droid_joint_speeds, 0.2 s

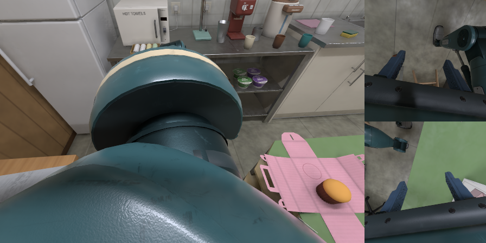R joints 119 54 -111 116 -66 80 -59, 384 -194 1043, -7 16 -99, 90 43 0, 77. L joints 45 78 -121 108 -132 24 49, 137 373 642, -8 -16 -98, -8 -98 17, 76. Torso joints 405. Base. Head 80 49. Camera 43 77 1330, 12 65 -75, 98 -18 0

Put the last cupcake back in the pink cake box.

[0.00, 0.00, 0.00, 0.00, 0.00, 0.00, 0.00, 0.30, -0.69, -0.41, 0.27, -0.42, -0.58, -0.10, 1.27, 0.31, 0.000, 0.000, 0.000, 0.00, 0.00, 0.00]
